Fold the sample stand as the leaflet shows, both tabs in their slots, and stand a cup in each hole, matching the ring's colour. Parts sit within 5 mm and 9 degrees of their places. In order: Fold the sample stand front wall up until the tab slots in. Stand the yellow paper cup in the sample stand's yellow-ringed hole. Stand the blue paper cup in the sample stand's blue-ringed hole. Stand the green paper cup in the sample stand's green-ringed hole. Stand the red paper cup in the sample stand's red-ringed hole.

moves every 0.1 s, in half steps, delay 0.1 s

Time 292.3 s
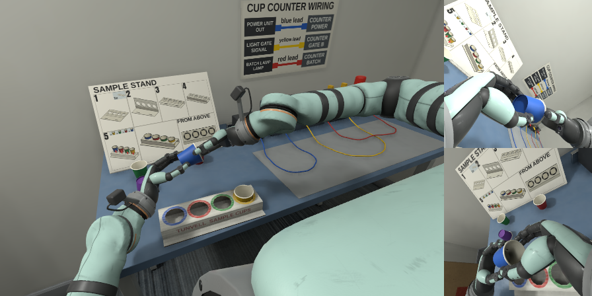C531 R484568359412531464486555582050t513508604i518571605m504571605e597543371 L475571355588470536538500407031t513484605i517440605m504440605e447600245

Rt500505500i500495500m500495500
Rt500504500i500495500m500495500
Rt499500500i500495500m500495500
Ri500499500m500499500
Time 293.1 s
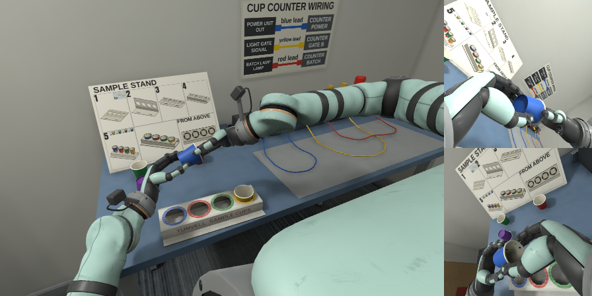C531 R484568359412531464486555582039t513513605i518564605m504566606e597543371 L475571355588470536538500407031t512484605i518440605m504441605e447600245

hold
Rm500498499
hold
hold
Lt500498500i500501500m500501500
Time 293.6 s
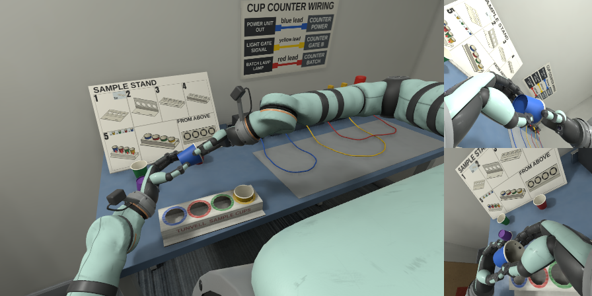C531 R484568359412531464486555582038t513513605i518564606m504565605e597543371 L475571355588470536538500407030t512484604i518440605m504441605e447600245

Lt500501500i500501500m500501500
Li500499500m500499500
Lt500502500i500498500m500498500
Rt501504500i499498500m500498500 Lt500502500i500497500m500497500
Lt500503500i500497500m500496500
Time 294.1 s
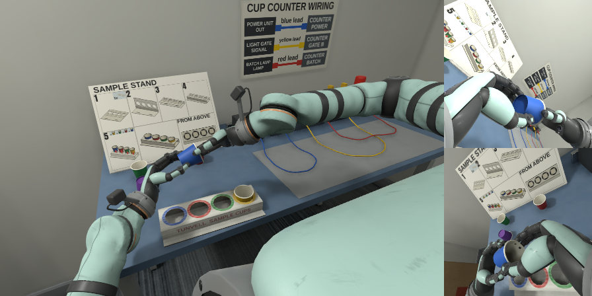C531 R484568359412531464486555582038t513513605i518564606m504565605e597543371 L475571355588470536538500407033t512485605i518439605m504440605e447600245

Lt500508500i500491500m500490500
Lt500512500i500486500m500485500
Ri500497499 Lt501512500i499487500m500486500
Li499492500
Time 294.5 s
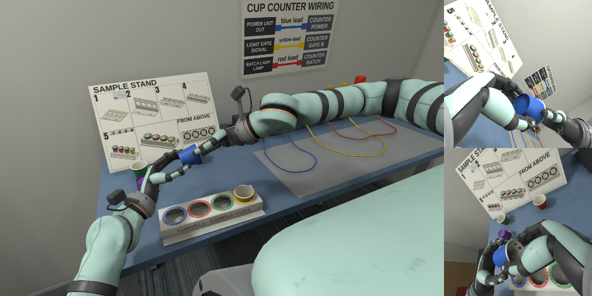C531 R485568359412531464486555582037t513514605i517564606m504564605e597543371 L475571355588470536538500407050t512493605i519430605m503430605e447600245

hold
Lt500501500
L499498498i500499500
L492500494
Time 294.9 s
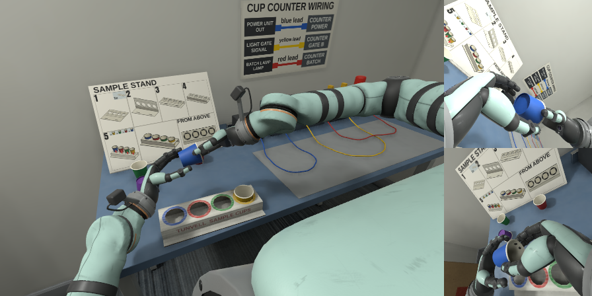C531 R485568359412531464486555582037t513514605i517563605m504564605e597543371 L475571355588470536538500407066t513500605i518422605m503422605e447600245

L482502491
L475506487
L472508486
L470508487
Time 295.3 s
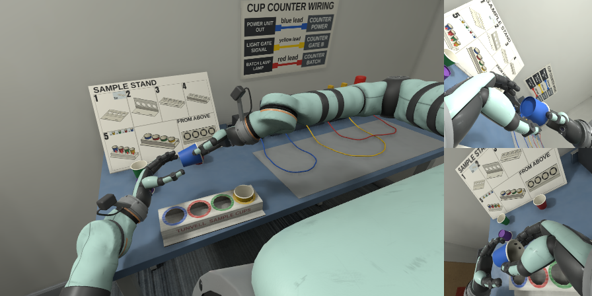C531 R485568359412531464486555582037t513514605i517563605m504564605e597543371 L470572353588470536538500408066t513500605i518422605m503422605e447600244

L475506487
L482504489
Rt499504499 L487502494
hold
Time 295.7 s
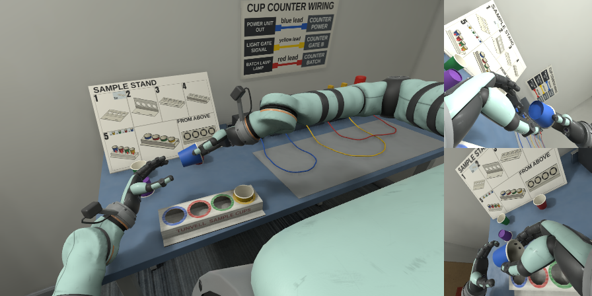C531 R484568359412531464486555582037t513514605i517563605m504564605e597543371 L465574351588470536538500408066t513500605i518422605m503422605e448601242

hold
hold
hold
R501498497505496496500 L494498502498502507500
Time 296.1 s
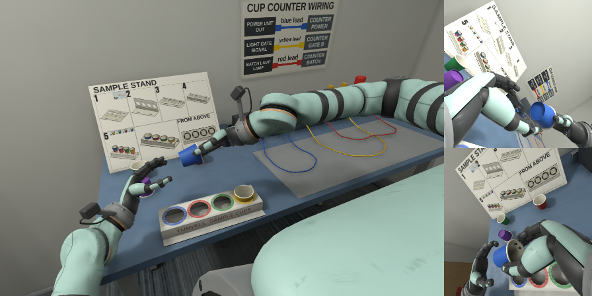C531 R484568359412531464486555582037t512514604i517563605m504564605e597543371 L465574351588470536538500408066t513500605i518422605m503422605e448601242

R499500496510494492500 L483498506496504514500
R499504496513490489500 L470496510492504522500
R498506494516488486500 L462494513491504528500m500499500
R498504494520488485500 L461494515489502531500
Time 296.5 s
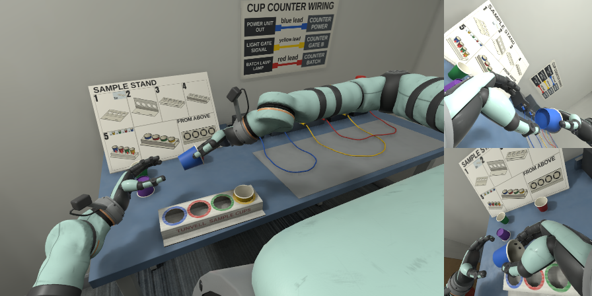C531 R484569358416539462484549586037t512514604i517563605m504564605e596540371 L460575353592483535535501406066t513500605i518422605m503421605e441596243

R499504492520486483500 L461494517487502532500
R500504494520486483500 L461494517487504532500
R500504494520486485500 L461494517489504531500t500501500i500499500
R498504494518486485500 L461494517489504531500
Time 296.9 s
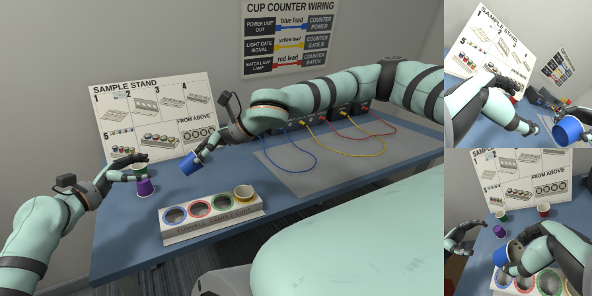C531 R483572357426555461480538590037t512514604i517563605m504564605e592533371 L451575357594508532532500405066t513500605i518421605m503421605e429585247

R498506494518488483500 L464492518487504532500
R499506492520488483500 L467494520487502532500
R499504492520486485500 L471498520489502531500
R499504492520486485500 L481500525492504532500
